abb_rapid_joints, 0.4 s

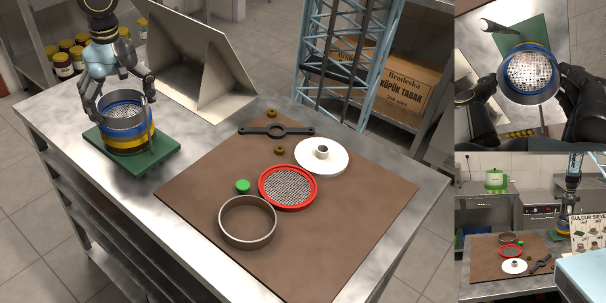R joints 6 58 -20 78 23 49 -3, 823 -248 136, 0 0 -100, 87 -50 0, 117, tips 0 -73 175, 30 60 178, 0 67 178, -30 61 178. Torso joints 667. Base. Camera 1326 393 718, -60 -40 -69, -55 84 -1
MoveAbsJ [5.9,57.9,-20.3,77.5,23.0,48.5,-2.8], vmax, fine, tool0;
g_MoveTo 117.1;
Set_thumb [0.0,-73.4,175.1];
Set_index [30.3,60.3,177.8];
Set_middle [0.0,67.0,177.7];
Set_ring [-30.3,61.2,177.9];
Set_torso [667.3];
Set_base [0.0,0.0,0.0];

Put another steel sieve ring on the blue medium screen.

MoveAbsJ [6.0,58.4,-20.1,77.4,23.1,48.1,-2.8], vmax, fine, tool0;
g_MoveTo 102.2;
Set_thumb [0.0,-54.8,176.5];
Set_index [30.3,49.4,177.8];
Set_middle [0.0,56.2,178.6];
Set_ring [-30.3,51.2,177.9];
